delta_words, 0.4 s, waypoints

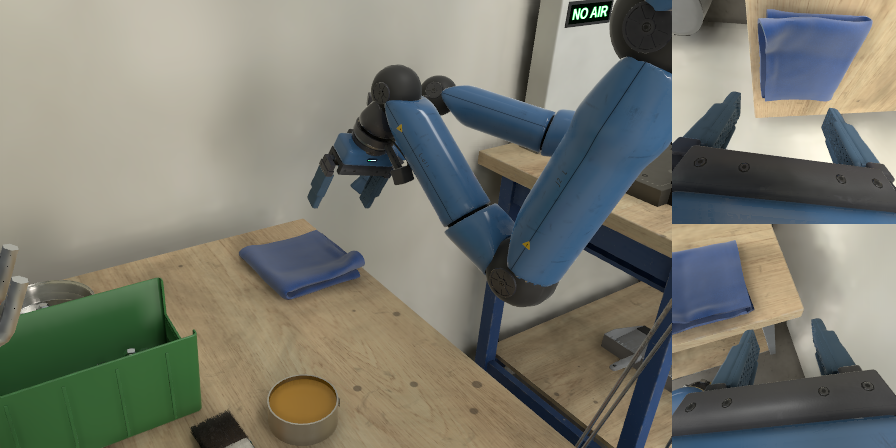R 40 495 1146, -71 69 -13, -34 -18 92, 61. L 15 464 978, -35 91 23, -86 -22 -46, 94. Camera 1502, 1 47 89, 100 -1 0

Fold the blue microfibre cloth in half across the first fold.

R left 1 tipaway 0 L right 7 up 15 near 2 tipaway 1 tipleft 1
